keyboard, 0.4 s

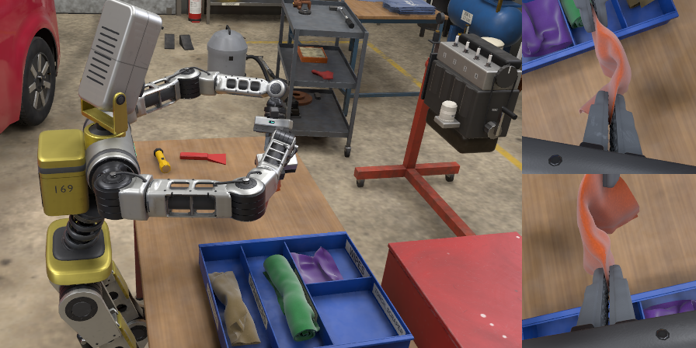R 96 885 1551, -6 85 53, 97 -6 22, 4. L 89 865 1652, -7 88 -47, -95 9 30, 4. Base. Camera 1130, 4 49 87, 100 -7 0

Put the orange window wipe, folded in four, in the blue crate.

R> d9 s10 k6 e1 l2 x1 L> d4 f7 s10 q10 x2
